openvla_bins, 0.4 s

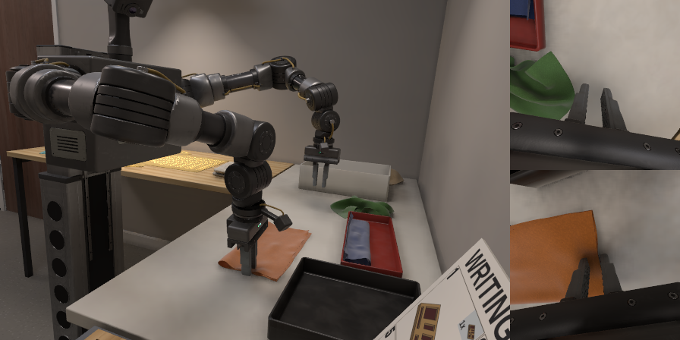R -13 210 742, 0 94 33, -38 31 -87, 18. L 217 43 1140, -5 97 22, -92 -13 36, 20. Base. Camera 1161, 5 -97 -22

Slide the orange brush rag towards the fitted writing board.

129 128 130 136 129 125 31 128 128 128 128 128 128 46 128 128 128
